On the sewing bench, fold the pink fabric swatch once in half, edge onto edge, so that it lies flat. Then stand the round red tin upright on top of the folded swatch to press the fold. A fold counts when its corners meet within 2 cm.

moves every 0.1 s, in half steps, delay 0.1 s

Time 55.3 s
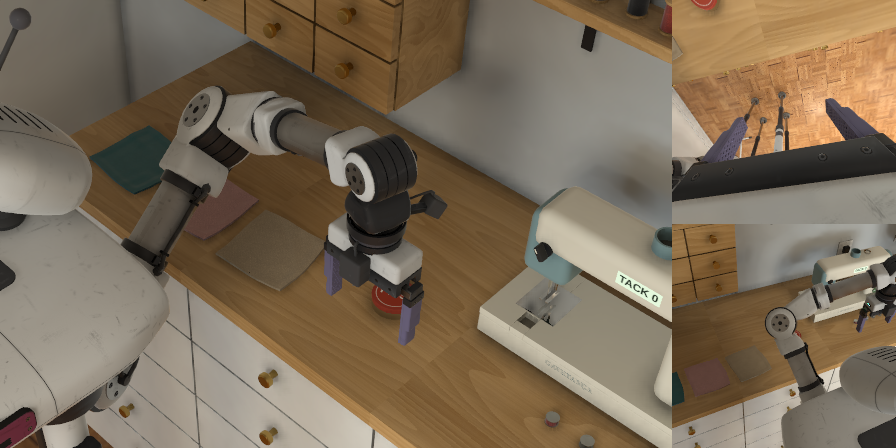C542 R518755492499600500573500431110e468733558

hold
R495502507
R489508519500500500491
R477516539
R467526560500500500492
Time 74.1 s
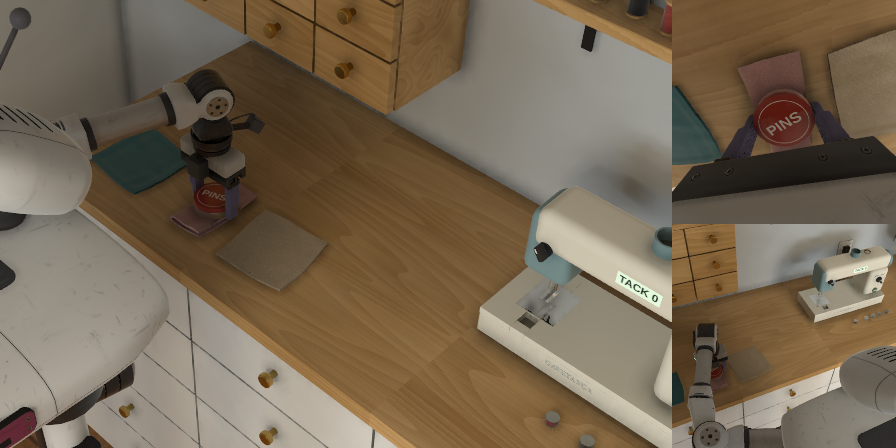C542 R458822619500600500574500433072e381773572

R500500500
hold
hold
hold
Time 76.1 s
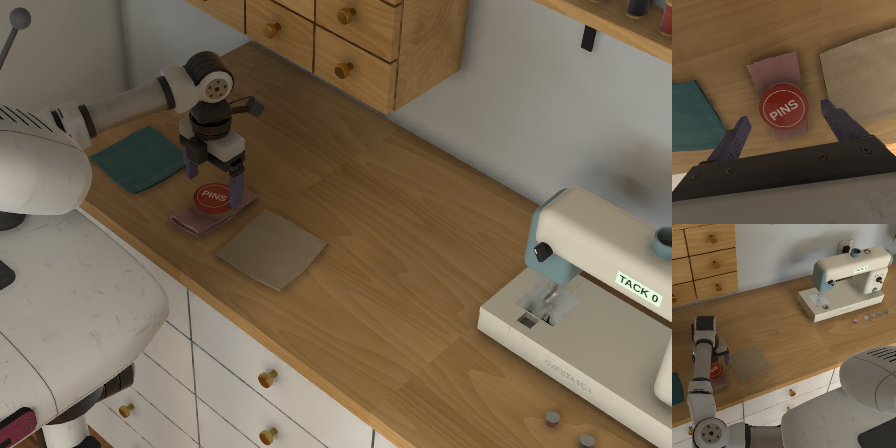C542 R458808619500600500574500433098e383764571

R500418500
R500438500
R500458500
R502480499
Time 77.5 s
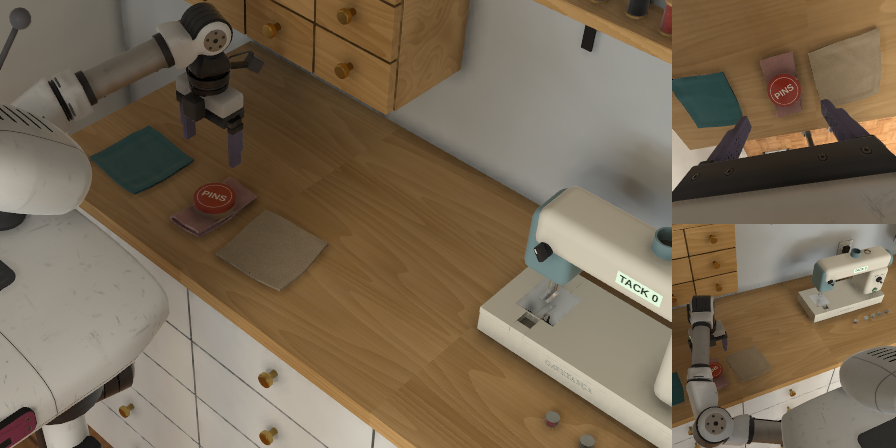C542 R458791619500600500574500433098e385757571

done
